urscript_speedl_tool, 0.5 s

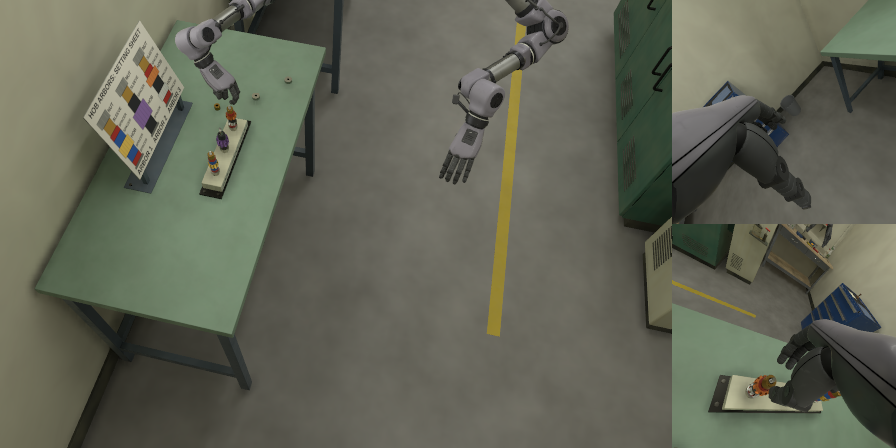R -319 1475 1334, -1 100 0, 82 1 -57, 35, tips 15 21 124, 23 71 125, 5 71 125, -11 40 61, -27 38 55. L 390 1372 1000, 0 100 0, 48 0 88, 96, tips 15 12 123, 26 -105 124, 5 -106 125, -16 -106 122, -40 -102 103. Base. Camera 1677, 3 87 50, 100 -3 0

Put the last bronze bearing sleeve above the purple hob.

speedl(in_tool([0.078, -0.190, 0.114, -0.01, -0.01, 1.02]), a=5) # right
rq_move(159) # right
set_thumb([0.000, 0.002, 0.000]) # right
set_index([0.000, 0.000, 0.000]) # right
set_middle([0.000, 0.000, 0.000]) # right
set_ring([0.000, 0.001, 0.004]) # right
set_little([0.001, -0.002, 0.006]) # right
speedl(in_tool([0.000, 0.000, 0.000, 0.00, 0.00, 0.00]), a=5) # left
rq_move(0) # left
set_thumb([0.000, 0.000, 0.000]) # left
set_index([0.000, 0.000, 0.000]) # left
set_middle([0.000, 0.000, 0.000]) # left
set_ring([0.000, 0.000, 0.000]) # left
set_little([0.000, 0.000, 0.000]) # left
set_base([0.000, 0.000, 0.000])
